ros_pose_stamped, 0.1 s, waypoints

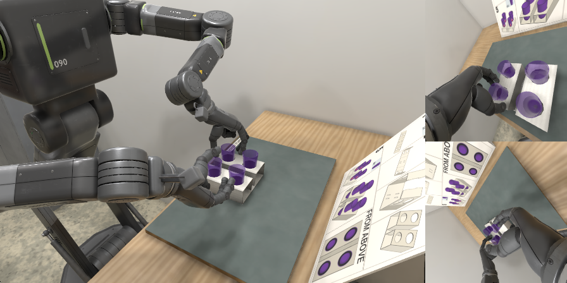R 558 -58 1020, -1 100 0, 34 0 -94, 56, tips 15 11 124, 23 82 125, 6 82 125, -10 40 66, -21 39 60. L 473 127 928, 1 2 -100, -69 -72 -2, 53, tips 15 -13 124, 24 -80 126, 6 -80 125, -10 -41 63, -22 -40 57. Base. Camera 789 -456 1359, -46 73 -52, 85 52 -3
right_pose: {position: {x: 0.5583, y: -0.0581, z: 1.0203}, orientation: {x: -0.697, y: -0.124, z: -0.120, w: 0.696}}
right_gripper: {position: 0.0557}
right_thumb: {thumb_x: 0.0151, thumb_y: 0.0115, thumb_z: 0.1244}
right_index: {index_x: 0.0234, index_y: 0.0822, index_z: 0.1251}
right_middle: {middle_x: 0.0061, middle_y: 0.0821, middle_z: 0.1254}
right_ring: {ring_x: -0.0098, ring_y: 0.0402, ring_z: 0.0659}
right_little: {little_x: -0.0210, little_y: 0.0388, little_z: 0.0596}
left_pose: {position: {x: 0.4733, y: 0.1275, z: 0.9283}, orientation: {x: -0.927, y: 0.374, z: 0.001, w: 0.010}}
left_gripper: {position: 0.0525}
left_thumb: {thumb_x: 0.0153, thumb_y: -0.0128, thumb_z: 0.1244}
left_index: {index_x: 0.0241, index_y: -0.0803, index_z: 0.1255}
left_middle: {middle_x: 0.0063, middle_y: -0.0804, middle_z: 0.1252}
left_ring: {ring_x: -0.0098, ring_y: -0.0410, ring_z: 0.0632}
left_little: {little_x: -0.0216, little_y: -0.0397, little_z: 0.0571}
base: {forward: 0.0000, left: 0.0000, turn_left: 0.000}

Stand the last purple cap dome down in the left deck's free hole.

right_pose: {position: {x: 0.5577, y: -0.0588, z: 1.0212}, orientation: {x: -0.697, y: -0.125, z: -0.118, w: 0.696}}
right_gripper: {position: 0.0556}
right_thumb: {thumb_x: 0.0152, thumb_y: 0.0108, thumb_z: 0.1244}
right_index: {index_x: 0.0244, index_y: 0.0822, index_z: 0.1260}
right_middle: {middle_x: 0.0061, middle_y: 0.0822, middle_z: 0.1253}
right_ring: {ring_x: -0.0098, ring_y: 0.0401, ring_z: 0.0658}
right_little: {little_x: -0.0215, little_y: 0.0392, little_z: 0.0593}
left_pose: {position: {x: 0.4732, y: 0.1275, z: 0.9432}, orientation: {x: -0.927, y: 0.374, z: 0.000, w: 0.010}}
left_gripper: {position: 0.0528}
left_thumb: {thumb_x: 0.0154, thumb_y: -0.0127, thumb_z: 0.1244}
left_index: {index_x: 0.0241, index_y: -0.0805, index_z: 0.1256}
left_middle: {middle_x: 0.0063, middle_y: -0.0805, middle_z: 0.1252}
left_ring: {ring_x: -0.0099, ring_y: -0.0407, ring_z: 0.0648}
left_little: {little_x: -0.0213, little_y: -0.0395, little_z: 0.0587}
base: {forward: 0.0000, left: 0.0001, turn_left: 0.000}
